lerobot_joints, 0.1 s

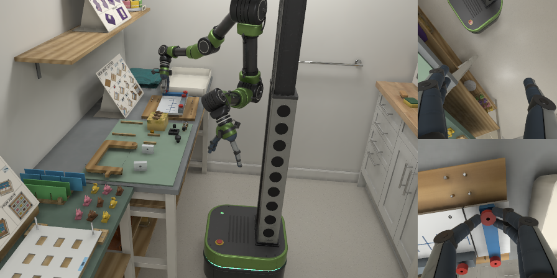R joints 32 33 47 32 -100 59, 561 -461 78, 0 -4 -100, -2 -100 4, 17, tips 0 -18 145, 12 16 147, -12 16 146. L joints 65 -18 125 -38 -98 -113, 137 487 168, 0 -6 -100, -78 62 -4, 126, tips 0 75 145, 12 -74 147, -12 -74 147. Torso joints 816. Base. Camera 105 1854 949, 6 -89 -46, -100 -9 3
{"right_j1.pos": 32.1, "right_j2.pos": 33.0, "right_j3.pos": 46.5, "right_j4.pos": 32.0, "right_j5.pos": -99.7, "right_j6.pos": 58.7, "right_grip.pos": 14, "right_thumb_x.pos": 0.0, "right_thumb_y.pos": -18.1, "right_thumb_z.pos": 145.1, "right_index_x.pos": 11.5, "right_index_y.pos": 16.1, "right_index_z.pos": 146.8, "right_middle_x.pos": -11.5, "right_middle_y.pos": 16.2, "right_middle_z.pos": 146.5, "left_j1.pos": 64.8, "left_j2.pos": -17.7, "left_j3.pos": 124.8, "left_j4.pos": -37.7, "left_j5.pos": -97.5, "left_j6.pos": -112.7, "left_grip.pos": 100, "left_thumb_x.pos": 0.0, "left_thumb_y.pos": 75.2, "left_thumb_z.pos": 145.4, "left_index_x.pos": 11.5, "left_index_y.pos": -74.1, "left_index_z.pos": 146.5, "left_middle_x.pos": -11.5, "left_middle_y.pos": -74.1, "left_middle_z.pos": 146.5, "t1.pos": 815.8, "forward.pos": 0.0, "left.pos": 0.0, "turn_left.pos": 0.0}

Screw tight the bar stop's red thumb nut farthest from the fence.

{"right_j1.pos": 33.0, "right_j2.pos": 27.8, "right_j3.pos": 55.2, "right_j4.pos": 36.9, "right_j5.pos": -90.2, "right_j6.pos": 78.4, "right_grip.pos": 2, "right_thumb_x.pos": 0.0, "right_thumb_y.pos": -5.3, "right_thumb_z.pos": 140.5, "right_index_x.pos": 11.5, "right_index_y.pos": 5.8, "right_index_z.pos": 143.5, "right_middle_x.pos": -11.5, "right_middle_y.pos": 7.6, "right_middle_z.pos": 143.5, "left_j1.pos": 64.9, "left_j2.pos": -17.7, "left_j3.pos": 124.8, "left_j4.pos": -37.7, "left_j5.pos": -97.5, "left_j6.pos": -112.7, "left_grip.pos": 100, "left_thumb_x.pos": 0.0, "left_thumb_y.pos": 75.2, "left_thumb_z.pos": 145.4, "left_index_x.pos": 11.5, "left_index_y.pos": -74.1, "left_index_z.pos": 146.5, "left_middle_x.pos": -11.5, "left_middle_y.pos": -74.1, "left_middle_z.pos": 146.5, "t1.pos": 815.8, "forward.pos": 0.2, "left.pos": 0.0, "turn_left.pos": 0.0}
